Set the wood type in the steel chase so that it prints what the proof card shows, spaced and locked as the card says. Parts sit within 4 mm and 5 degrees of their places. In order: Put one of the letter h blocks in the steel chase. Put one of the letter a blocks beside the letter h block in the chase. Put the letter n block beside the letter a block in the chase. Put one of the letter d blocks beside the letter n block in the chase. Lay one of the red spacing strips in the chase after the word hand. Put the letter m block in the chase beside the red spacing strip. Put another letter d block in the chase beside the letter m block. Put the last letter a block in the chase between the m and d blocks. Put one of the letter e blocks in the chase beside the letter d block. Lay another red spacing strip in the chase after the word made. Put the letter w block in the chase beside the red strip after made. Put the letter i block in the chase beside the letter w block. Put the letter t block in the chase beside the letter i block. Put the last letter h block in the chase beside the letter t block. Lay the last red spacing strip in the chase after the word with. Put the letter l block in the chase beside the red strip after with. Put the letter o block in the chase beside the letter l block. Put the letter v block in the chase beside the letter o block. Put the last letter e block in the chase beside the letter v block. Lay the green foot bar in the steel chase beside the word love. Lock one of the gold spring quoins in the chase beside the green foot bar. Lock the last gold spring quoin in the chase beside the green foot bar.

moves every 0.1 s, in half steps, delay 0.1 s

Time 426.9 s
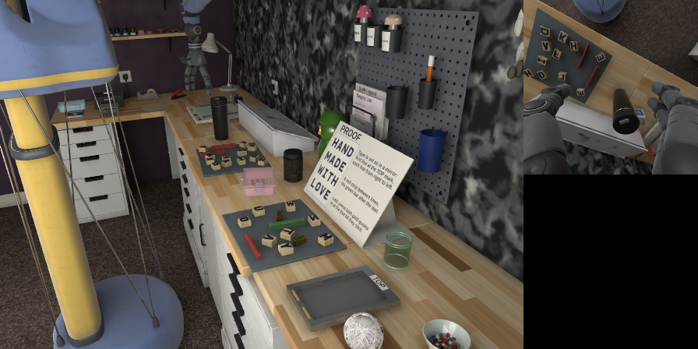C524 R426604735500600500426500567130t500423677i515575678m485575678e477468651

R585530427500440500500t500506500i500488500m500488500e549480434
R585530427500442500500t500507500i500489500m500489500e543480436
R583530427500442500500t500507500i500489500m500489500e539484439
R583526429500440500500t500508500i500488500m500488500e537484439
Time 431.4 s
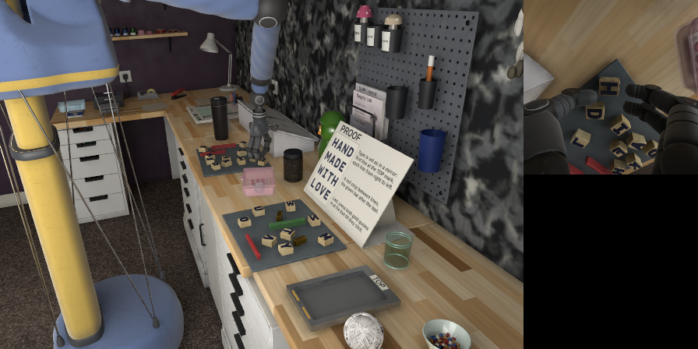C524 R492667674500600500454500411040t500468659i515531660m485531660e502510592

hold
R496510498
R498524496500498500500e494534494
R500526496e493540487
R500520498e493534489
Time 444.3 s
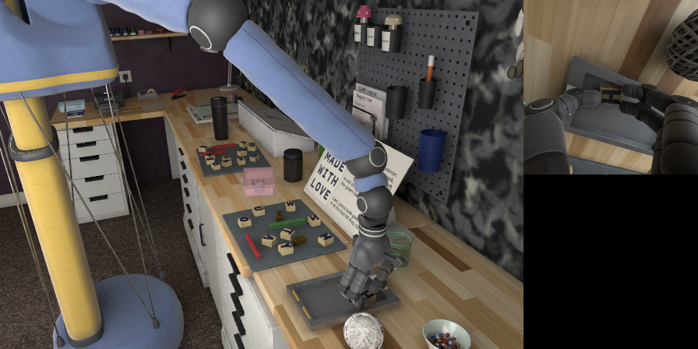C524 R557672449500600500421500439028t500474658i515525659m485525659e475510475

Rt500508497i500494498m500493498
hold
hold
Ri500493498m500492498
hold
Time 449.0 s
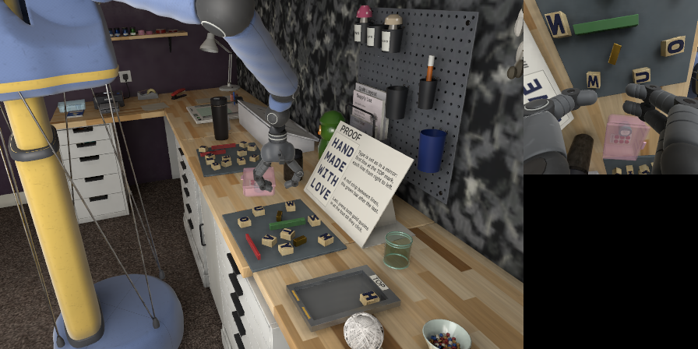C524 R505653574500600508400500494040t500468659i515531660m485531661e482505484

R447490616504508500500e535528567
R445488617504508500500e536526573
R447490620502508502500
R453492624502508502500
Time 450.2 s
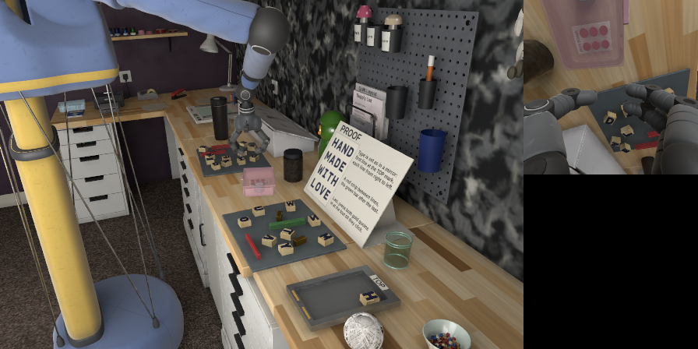C524 R481652656502599513401500514040t500468659i515531660m485531661e501525551

R496506627502508500500
R498504625504508500500e490518609
R498506623504508498500
R498506625504508498500
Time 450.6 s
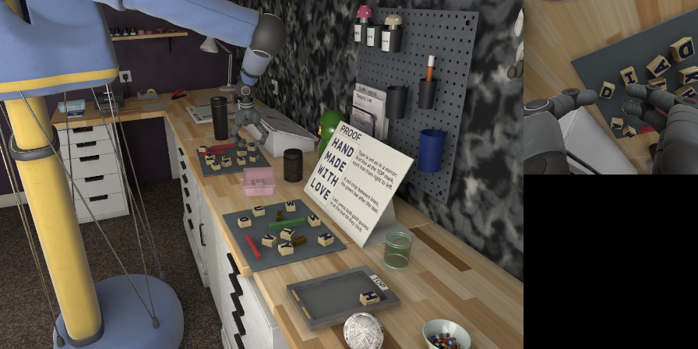C524 R481654684502599514402499520040t500468659i515531660m485531661e499529576

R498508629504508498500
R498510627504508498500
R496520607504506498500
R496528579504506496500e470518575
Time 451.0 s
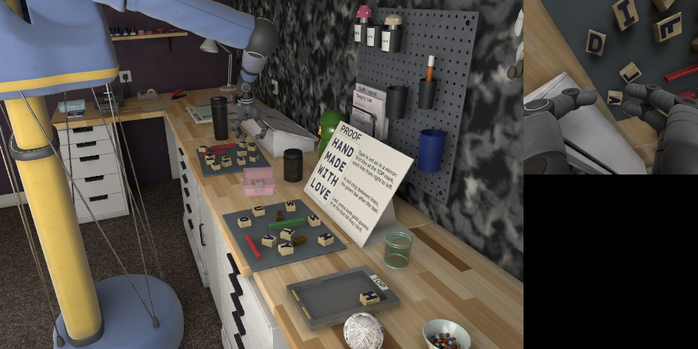C524 R481657712503599516403499525040t500468659i515531660m485531661e492534600

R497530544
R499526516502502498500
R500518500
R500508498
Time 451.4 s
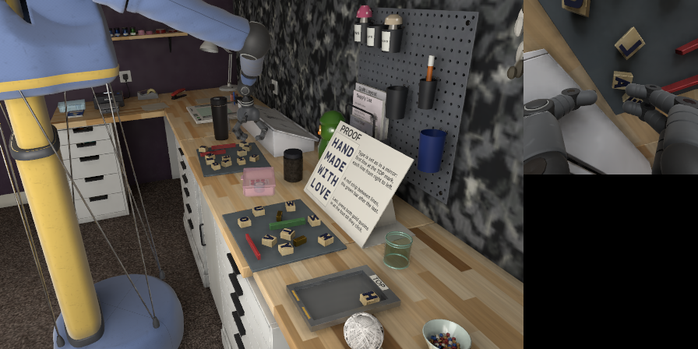C524 R481664720505599516404500528040t500468659i515531660m485531661e489537606

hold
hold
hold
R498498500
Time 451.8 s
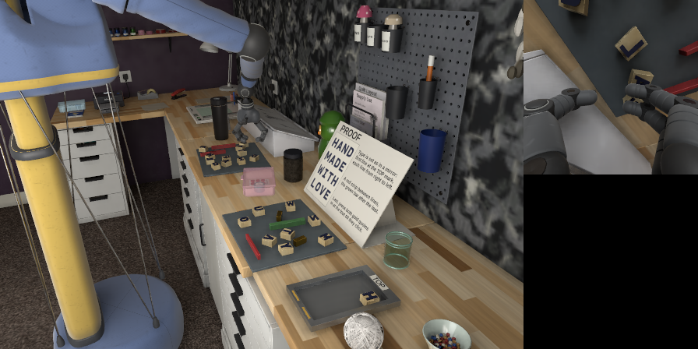C524 R481665720505598517404500528040t500468659i515531660m485531661e489537606

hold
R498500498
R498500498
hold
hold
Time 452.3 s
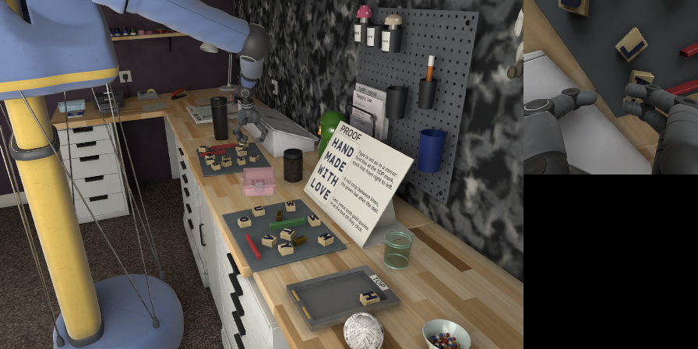C524 R481665720505598517404500528040t500468659i515531660m485531661e489537606

R492496501498512500500t500502500m500499500
R484496501494526502500i500498500m500498500
R474496500490542503500
R468494500488554505500
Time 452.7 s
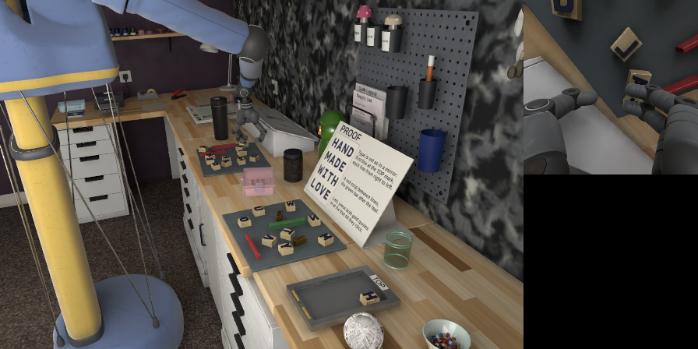C524 R479665720506599513409500541038t500469659i515531660m485530661e486540609

R458494499489558507500
R456494499489560507500
R460496499491554509500
R468498500493546509500e480514526
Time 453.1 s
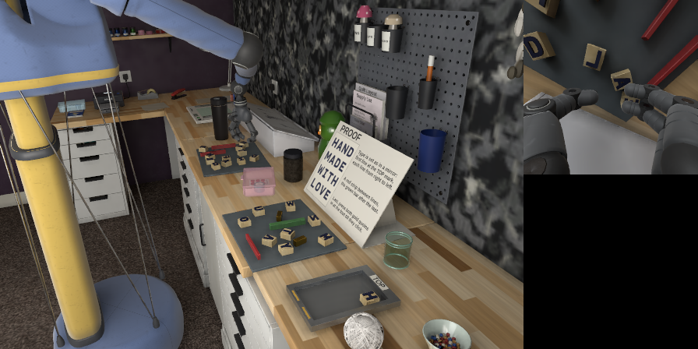C524 R471664719504600504435500576037t500470659i515529660m485529660e480546614

R480504500494532504500e488502523
R486506501496520502500e493496519
R492504501498510502500e497492514
Re501488512
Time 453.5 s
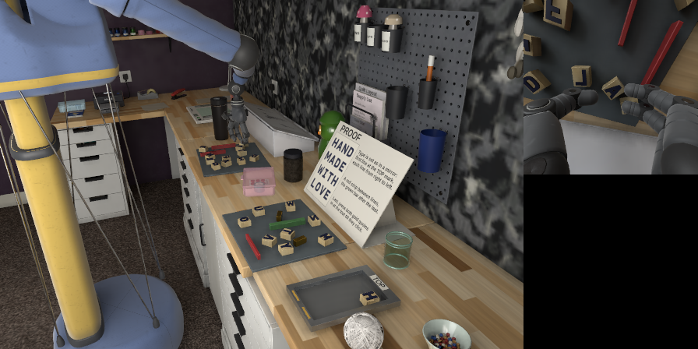C524 R467665719500600500454500589036t500470659i515529660m485529660e479546617

hold
R498498502
hold
R498498500
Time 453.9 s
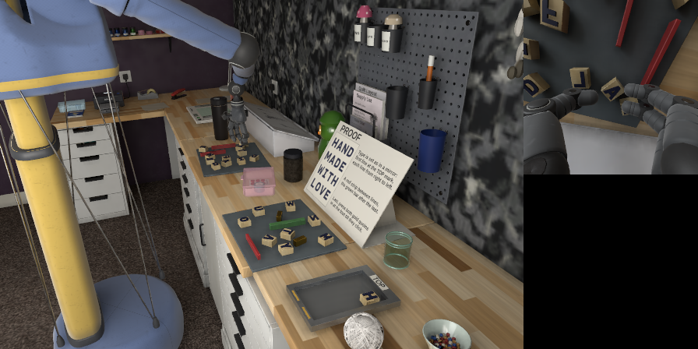C524 R467666719500600500454500589036t500470659i515529660m485529660e479545618

R498498500500496500500t500498500i500502500m500502500
R498498500500484500500
R498498500500466500500
R498496500500442500500
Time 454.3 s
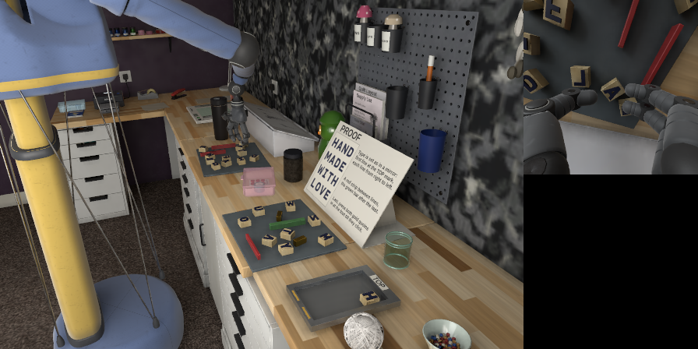C524 R467666719500600500446500584040t500468659i515531660m485530661e480544618

R498494502500422500500
R498494502500414500500e512460521
R498494502500414500500
R496496502500414500500
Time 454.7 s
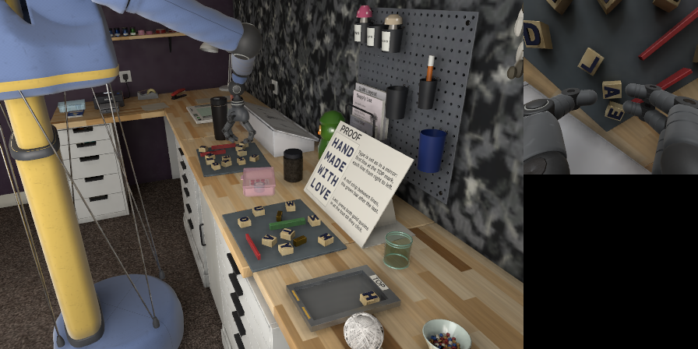C524 R467665719500600500405500532040t500468659i515531660m485531661e483535622

R496496502500414500500
R498494502500414500500
R498494502500414500500e504458526
R498494500500412500500
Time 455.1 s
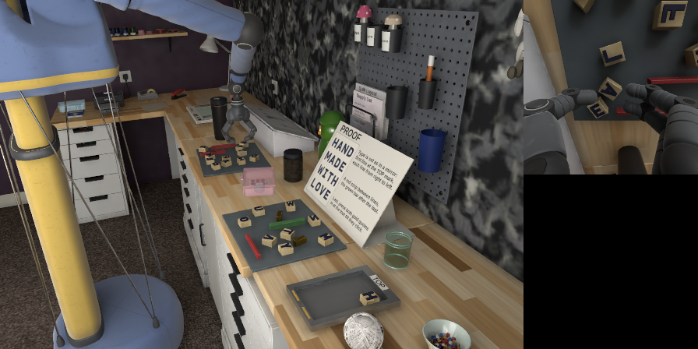C524 R467665720500600500406500466040t500468659i515531660m485531661e484527626

R496494502500412500500
R496496502500414500500
R498494502500414500500
R498494500500414500500e496456530
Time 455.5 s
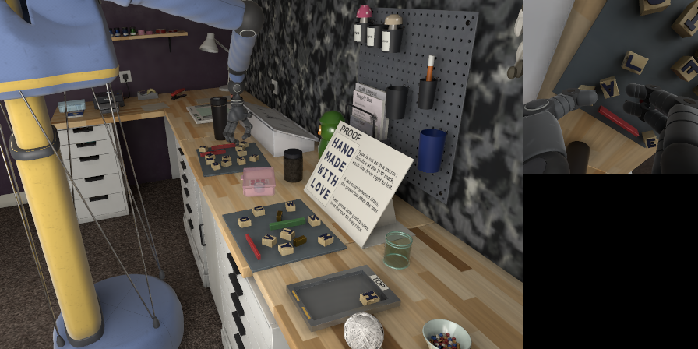C524 R467664720500600500448500415040t500468659i515531660m485531661e485518631

R498494502500414500500
R498496502500414500500
R496498500500414500500
R496500500500414500500
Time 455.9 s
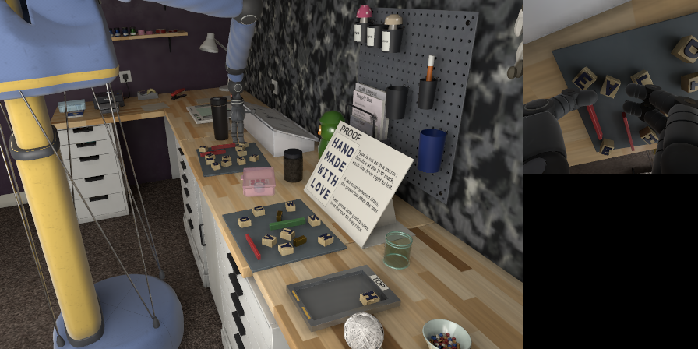C524 R467664720500600500512500401040t500468659i515531660m485531661e483508638

R498500502500414500500
R498500502500414502500e481464540
R500500500500416500500
R498500500500424500500e491498515
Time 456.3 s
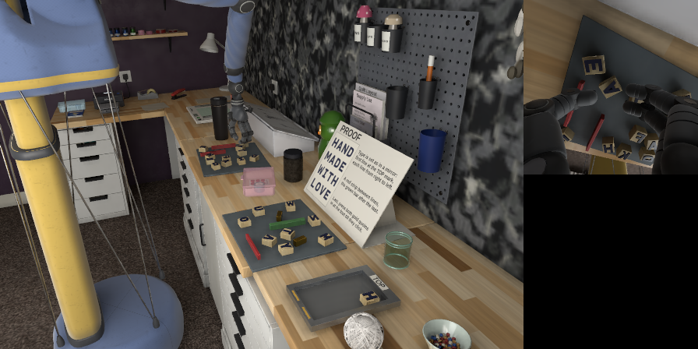C524 R467665720500600500571500429040t500468659i515531660m485531661e480499646

R498498498500436500500e507526485
R498500496500454500500e509534481
R500500500500472500500e505528486
R498500500500486500500e503528488
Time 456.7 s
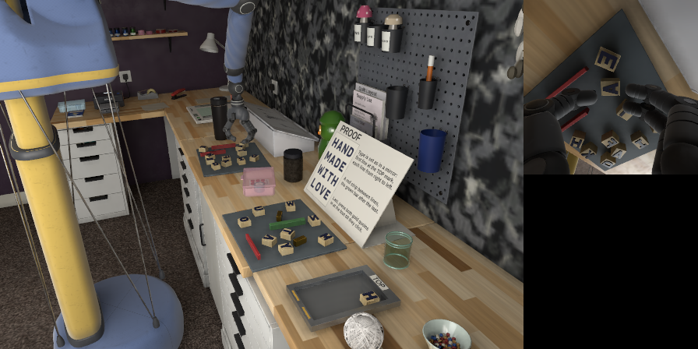C524 R467665720500600500592500460040t500468659i515531660m485531661e481503643

R496502500
Re500516496
hold
hold
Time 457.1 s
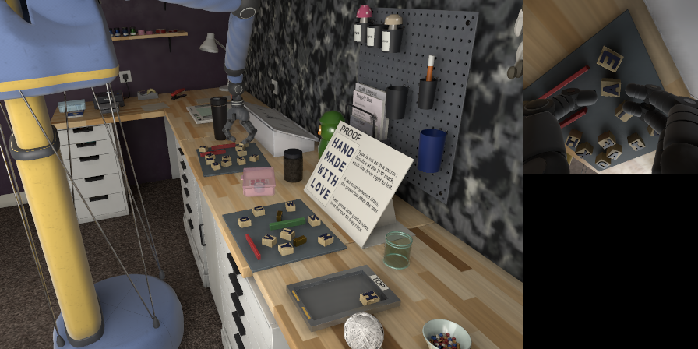C524 R467666720500600500592500461040t500468659i515531660m485531661e482505641

hold
R498512502500498500500
R498524504500496500500
R496524504e488532505
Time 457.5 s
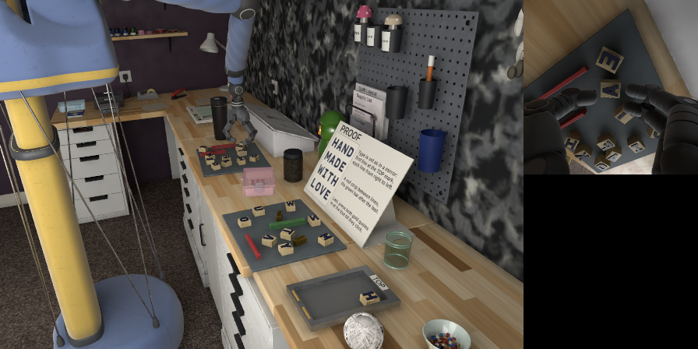C524 R467668720499600500593500462040t500468659i515531660m485531661e482506641

R498518502e494534496
R498510500e497530492
R498504498e499526490
Re500516494
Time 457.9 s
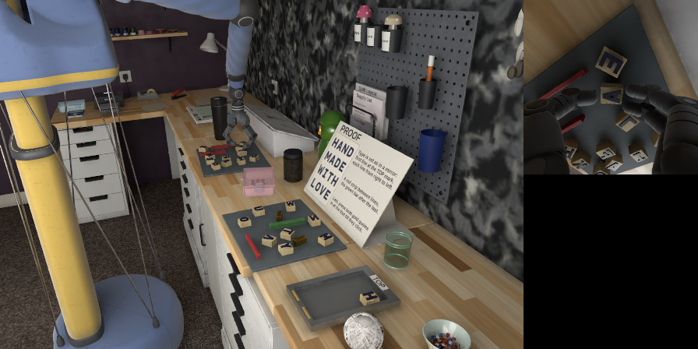C524 R467671721499600500593500463040t500468659i515531660m485531661e481513640

hold
R496498502
Rt500505500i500495500m500495500
Rt500512500i500488500m500488500
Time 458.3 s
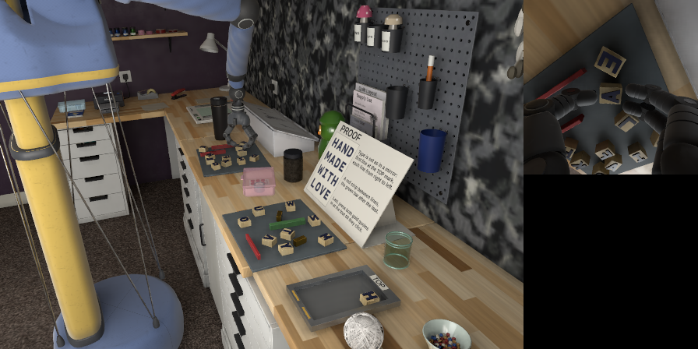C524 R467671721500600500593500463040t500468659i515531660m485531661e481514639

Rt500508500i500491500m500492500
Rt500501499i500499499m500499499
Rt500504496i500499497m500498497
Rt500507495i500496496m500495496
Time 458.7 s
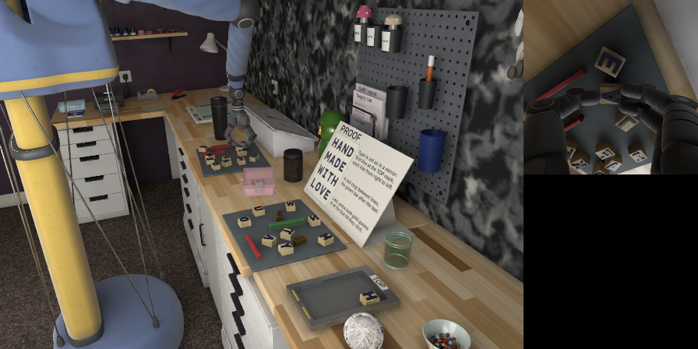C524 R467671721500600500593500463028t500474658i515525660m485525660e481514639

Ri500496498
Rt500508497i500494498m500493497
hold
hold
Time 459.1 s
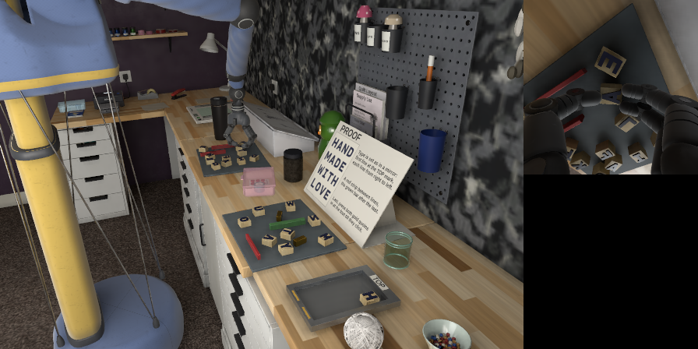C524 R467672721500600500593500463028t500474658i515525659m485525660e481514639

R496478500
R498460498
R506446477
R514444449
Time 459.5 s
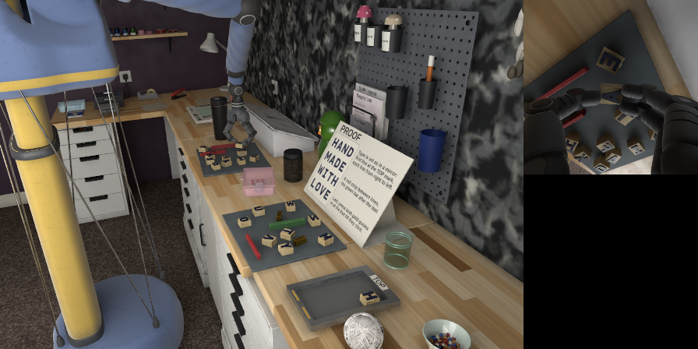C524 R468664719500600500593500463028t500474658i515525659m485525660e484508636

R528454418500506500500
R536468393498512500500
R539476383498522502500
R535480381498530502500
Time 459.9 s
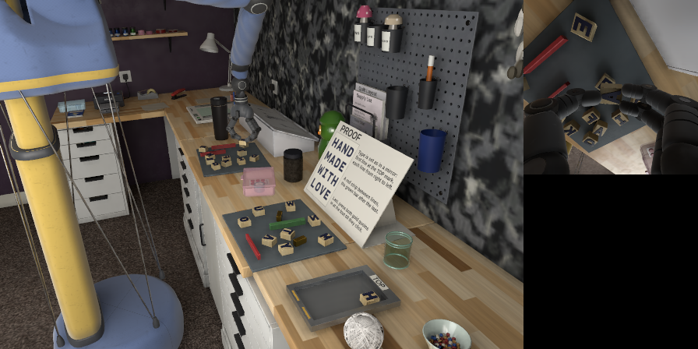C524 R474657700500600500590500457028t500475658i515525659m485525660e493501623

R535480383500532500500
R533478387500532500500
R537480385498532502500
R539482385498532502500
